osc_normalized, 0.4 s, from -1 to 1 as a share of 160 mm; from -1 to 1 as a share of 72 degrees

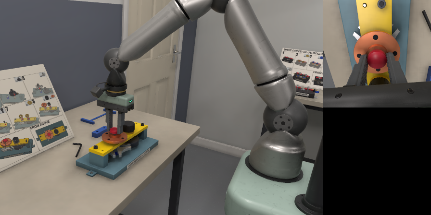R 533 112 975, 0 0 -100, 100 -1 0, 31. Camera 52 833 1360, 38 -86 -33, -90 -43 8

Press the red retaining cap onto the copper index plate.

[0.001, -0.001, -0.028, 0.000, 0.000, 0.000, 0.98]
